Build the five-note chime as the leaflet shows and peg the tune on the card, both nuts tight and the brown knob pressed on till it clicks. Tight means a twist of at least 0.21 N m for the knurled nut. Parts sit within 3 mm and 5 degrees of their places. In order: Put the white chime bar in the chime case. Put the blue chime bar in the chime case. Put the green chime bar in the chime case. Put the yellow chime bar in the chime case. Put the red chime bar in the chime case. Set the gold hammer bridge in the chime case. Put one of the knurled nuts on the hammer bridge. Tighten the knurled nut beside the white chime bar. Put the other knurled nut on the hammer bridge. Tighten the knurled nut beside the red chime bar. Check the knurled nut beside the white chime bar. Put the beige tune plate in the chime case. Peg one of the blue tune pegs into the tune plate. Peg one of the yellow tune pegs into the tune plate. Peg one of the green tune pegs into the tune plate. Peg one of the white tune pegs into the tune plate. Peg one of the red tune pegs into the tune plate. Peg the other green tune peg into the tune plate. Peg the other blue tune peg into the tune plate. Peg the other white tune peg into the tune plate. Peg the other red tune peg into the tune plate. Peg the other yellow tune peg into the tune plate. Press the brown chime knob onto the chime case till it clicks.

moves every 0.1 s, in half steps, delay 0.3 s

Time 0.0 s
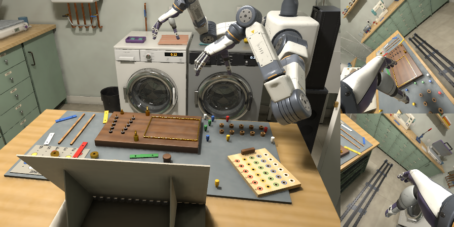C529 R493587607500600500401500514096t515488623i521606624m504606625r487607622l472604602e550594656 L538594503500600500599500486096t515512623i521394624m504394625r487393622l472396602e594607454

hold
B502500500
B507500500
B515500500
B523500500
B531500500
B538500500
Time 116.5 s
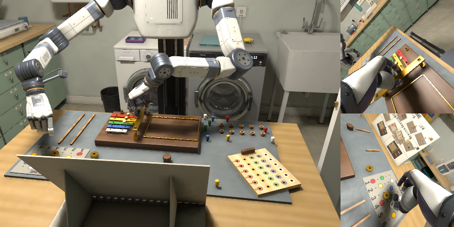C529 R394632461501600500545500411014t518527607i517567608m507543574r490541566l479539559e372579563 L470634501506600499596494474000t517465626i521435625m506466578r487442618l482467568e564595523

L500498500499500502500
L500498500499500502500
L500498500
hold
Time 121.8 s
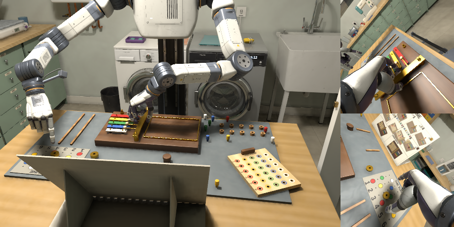C529 R394632461500600500545500411065t517492624i515602625m507543574r490541566l479539559e372579563 L470642501502600497596497472013t512474624i521427625m506466578r488434620l482467568e565598526

Rt500517501i500489501 L500496500i500500499
Ri500485501 L500490497i500499499
Rt500511500i500488500 L498482499
Rt500514500i500488500 L500476500
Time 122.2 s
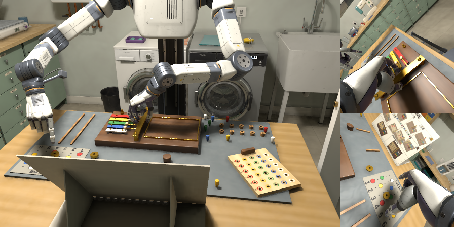C529 R394632461501600500545500411071t515488623i515605624m507543574r490541566l479539559e372579563 L470642501502600497596497472011t511474624i521428626m506466578r488433621l482467568e565598526

Rt500507500i500489500 L500470500
Rt500504500i500495500 L504468498500498500500
Rt500502500i500496500 L509468497502496501500
L517464493502492501500
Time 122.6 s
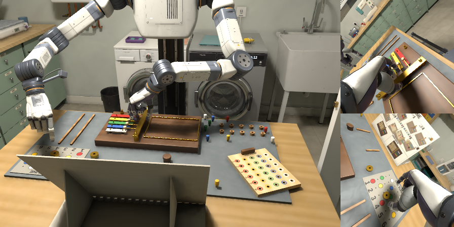C529 R394632461501600500545500411038t515510624i515584625m507543574r490541566l479539559e372579563 L470639501502600497596497472012t511474624i521428625m506466578r488433621l482467568e565597525

Rt500499500i500499500 L528456488503486502500
Rt500503500i500494500m500500499r500500499 L537454485503480502500
Rt500502500i500499500m499500500r500499500 L551462479503472502500
Rt500504500i500497500 L559474475502464501500
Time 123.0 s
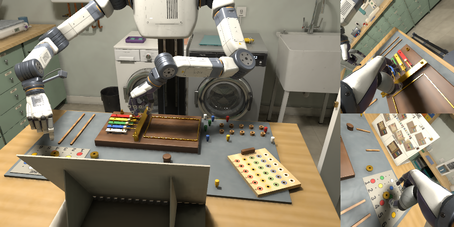C529 R394632461501600500545500411030t515515624i515577625m507543574r490541566l479539559e372579563 L471632500501600498597498475012t511474624i521428625m506466578r488433621l482467568e567595524

Rt500501500i500502500m500500501r500500501 L561488472502460501500
L558496472500462500500
Ri500502500 L560502474500462500500
L560502474500462500500
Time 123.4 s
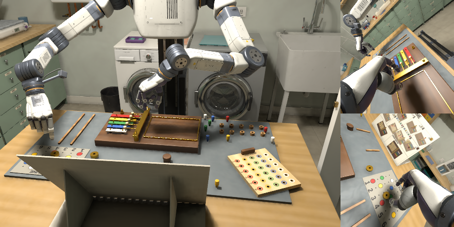C529 R394632461501600500545500411027t515517624i515575626m506543574r490540566l479539559e372579563 L481624496500600500600500493012t511474624i521428625m506466578r488433621l482467568e576593526

L560504474500460500500
L557502474500460500500
L557500474500460500500
L559500475500462500500
